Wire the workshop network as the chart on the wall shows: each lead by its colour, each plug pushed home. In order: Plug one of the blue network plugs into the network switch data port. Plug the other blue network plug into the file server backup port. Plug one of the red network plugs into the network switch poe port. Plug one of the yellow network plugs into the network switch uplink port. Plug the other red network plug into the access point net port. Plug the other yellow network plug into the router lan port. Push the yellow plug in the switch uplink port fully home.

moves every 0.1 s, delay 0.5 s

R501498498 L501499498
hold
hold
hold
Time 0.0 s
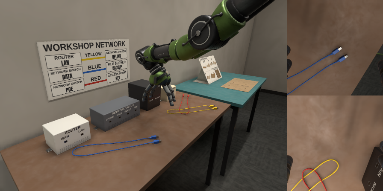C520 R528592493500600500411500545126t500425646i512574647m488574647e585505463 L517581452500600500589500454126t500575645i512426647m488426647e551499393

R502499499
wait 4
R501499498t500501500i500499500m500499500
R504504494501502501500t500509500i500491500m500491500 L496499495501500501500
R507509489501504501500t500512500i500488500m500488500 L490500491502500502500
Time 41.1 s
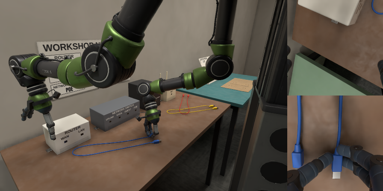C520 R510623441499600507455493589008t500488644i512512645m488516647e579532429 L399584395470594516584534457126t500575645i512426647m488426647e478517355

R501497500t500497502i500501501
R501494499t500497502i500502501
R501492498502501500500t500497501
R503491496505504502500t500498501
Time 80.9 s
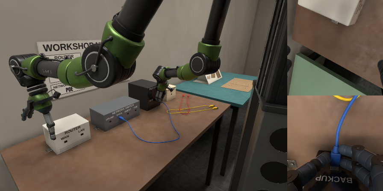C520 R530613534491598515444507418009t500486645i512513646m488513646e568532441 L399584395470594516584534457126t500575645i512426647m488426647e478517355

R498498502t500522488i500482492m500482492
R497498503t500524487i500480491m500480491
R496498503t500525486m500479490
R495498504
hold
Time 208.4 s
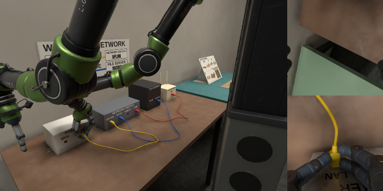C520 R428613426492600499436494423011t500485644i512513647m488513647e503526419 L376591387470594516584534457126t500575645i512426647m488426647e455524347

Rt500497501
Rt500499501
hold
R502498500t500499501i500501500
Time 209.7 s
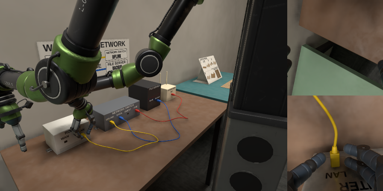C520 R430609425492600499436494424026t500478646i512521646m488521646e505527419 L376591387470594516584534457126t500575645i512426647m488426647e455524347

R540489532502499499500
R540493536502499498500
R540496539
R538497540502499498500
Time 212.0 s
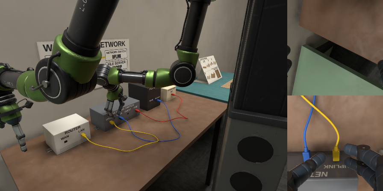C520 R462601453496600503439500421026t500478646i512521646m488521646e539538424 L376590387470594516584534457126t500575645i512426647m488426647e455524347

R498511502
R499507501
R500504501
hold
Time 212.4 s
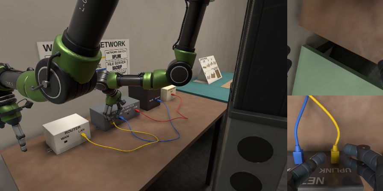C520 R459609456494600500442497419026t500478646i512521646m488521646e535538426 L376591387470594516584534457126t500575645i512426647m488426647e455524347

R500500500
hold
hold
hold
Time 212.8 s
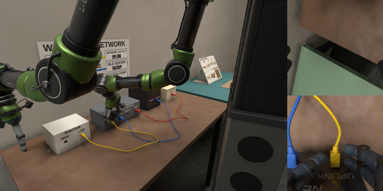C520 R458613457494600500442496419026t500478646i512521646m488521646e534537426 L376590387470594516584534457126t500575645i512426647m488426647e455524347

hold
R501499499
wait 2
Rt500505500i500496500m500496500
hold
Rt500505500i500496500m500496500
Rt500505500i500496500m500496500
Rt500505500i500496500m500496500
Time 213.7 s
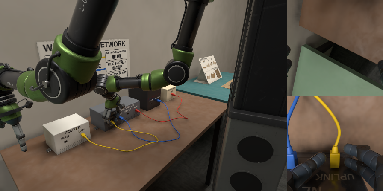C520 R457613457494600500442496419026t500478646i512521646m488521646e534537426 L376590387470594516584534457126t500575645i512426647m488426647e455524347

Rt500501500i500496500m500496500
Ri500496500m500496500
Ri500496500m500496500
Ri500495500m500501500
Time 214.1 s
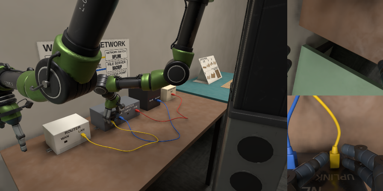C520 R457613457494600500442496419015t500484646i512516646m488516646e534537426 L376590387470594516584534457126t500575645i512426647m488426647e455524347

R501500500t500506498i500498499m500497499
Rt500515494i500492496m500490496
Rt500522489i500486493m500484493
Rt500523488i500483492m500482492
Rm500483492
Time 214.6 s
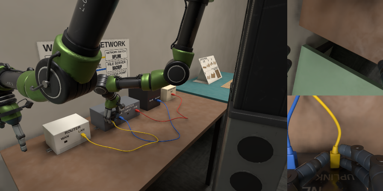C520 R457613457494600500442496419011t500484646i512511647m488513647e534537426 L376590387470594516584534457126t500575645i512426647m488426647e455524347

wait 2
R500499500
R499499501
R498499501
R497499502
R497499503
R496499504
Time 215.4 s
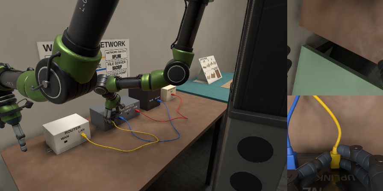C520 R457613457494600500442496419007t500487644i512511646m488512646e534537426 L376590387470594516584534457126t500575645i512426647m488426647e455524347

R495499504
R495499505
R495499505
R495499505
R495499505
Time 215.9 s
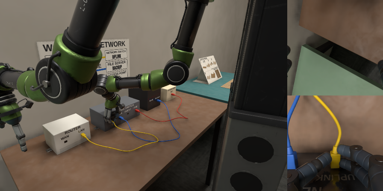C520 R457613457494600499442496419007t500487644i512511646m488512646e533537426 L376590387470594516584534457126t500575645i512426647m488426647e455524347

hold
hold
R496499503
R498499502
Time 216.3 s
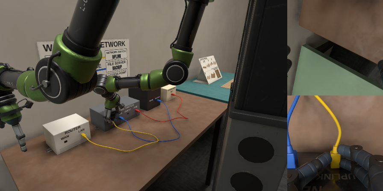C520 R457613457494600499442496419007t500487644i512511646m488512646e533537426 L376590387470594516584534457126t500575645i512426647m488426647e455524347

R499499501
R501499500t500521490i500484493
Rt500514493i500490495m500489495
Rt500501499i500501499m500500499
Rt500492501i500509501m500508501
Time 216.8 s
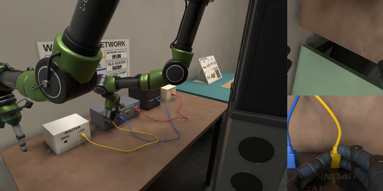C520 R457613457494600499442496419007t500487644i512511646m488512646e533537426 L376590387470594516584534457126t500575645i512426647m488426647e455524347

Rt500491501i500510501m500509500
Rt500491501i500509501
Rt500496500i500504500m500503500
Rt500499500i500501500
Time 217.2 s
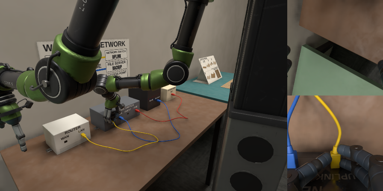C520 R457613457494600500442496419010t500486644i512513646m488514646e533537426 L376590387470594516584534457126t500575645i512426647m488426647e455524347

hold
hold
hold
hold
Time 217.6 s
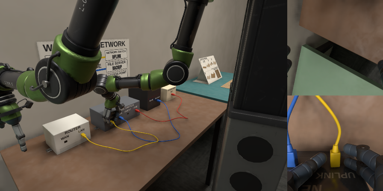C520 R457613457493600500442496419027t500477645i512522647m488521646e533537426 L376590387470594516584534457126t500575645i512426647m488426647e455524347

R501498499
R502495498
R504489496
R507484494t500495500i500504500m500505500
R509478492t500487500i500513500m500513500
R512474490500499501500t500480500i500521500m500521500
R513472488501498502500t500484500i500517500
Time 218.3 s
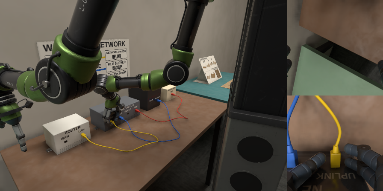C520 R457612457494600500442496419027t500477645i512522647m488521646e534537426 L376591387470594516584534457126t500575645i512426647m488426647e455524347

R514470487501498503500
R515470487501498503500
R515469487501497503500
R515469486501497503500
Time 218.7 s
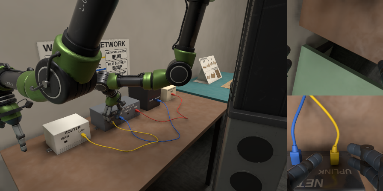C520 R460606455493600500442496419050t500465645i512533647m488533647e538538425 L376590387470594516584534457126t500575645i512426647m488426647e455524347

R515469485501497504500
R514470485
R512473487500498503500
R510479490500498502500
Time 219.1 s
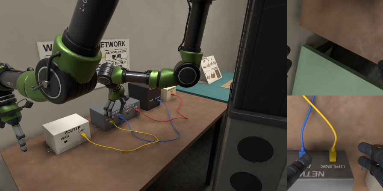C520 R464597451490599501444495417069t500456645i512543647m488543646e546539423 L376590387470594516584534457126t500575645i512426647m488426647e455524347

R507485493500498502500
hold
R503496498
hold
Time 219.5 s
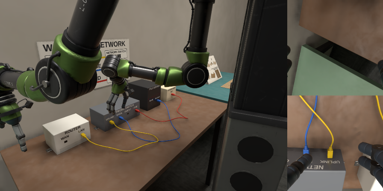C520 R468587446486599502447494415069t500456645i512543647m488543646e552539422 L376590387470594516584534457126t500575645i512426647m488426647e455524347

hold
hold
hold
hold
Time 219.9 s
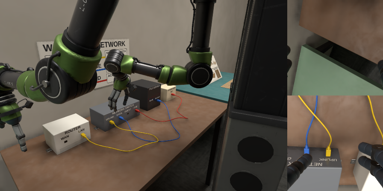C520 R469583445484599502449493415069t500456645i512543647m488543646e555539422 L376590387470594516584534457126t500575645i512426647m488426647e455524347

hold
hold
hold
hold
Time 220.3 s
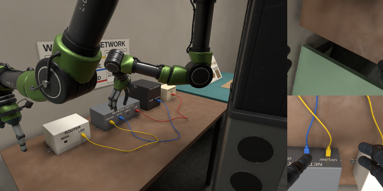C520 R470583444484599502449493415069t500456645i512543647m488543646e555539422 L376590387470594516584534457126t500575645i512426647m488426647e455524347

hold
hold
hold
hold
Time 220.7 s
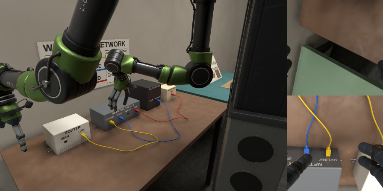C520 R470583444484599502449493415069t500456645i512543647m488543646e555539422 L376590387470594516584534457126t500575645i512426647m488426647e455524347

done
